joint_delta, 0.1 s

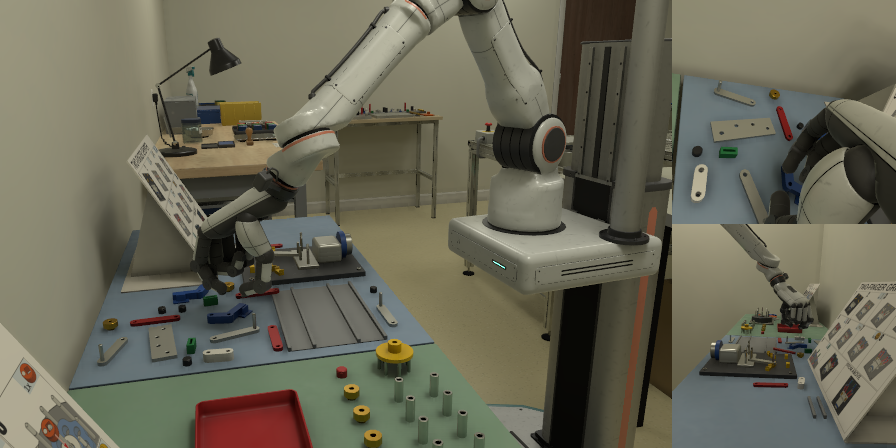R joints -17 28 103 -59 41 87, 698 109 886, 3 11 -99, 75 -66 -5, 13, tips 24 42 155, 25 90 157, 9 62 105, -14 57 94, -30 55 84. Torso joints 505. Base. Camera 804 1018 1264, -29 -92 -28, -95 31 -2

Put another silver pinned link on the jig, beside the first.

R457563409459679613498t500500499i500497499m500500500r500500499l500499499 B500500500
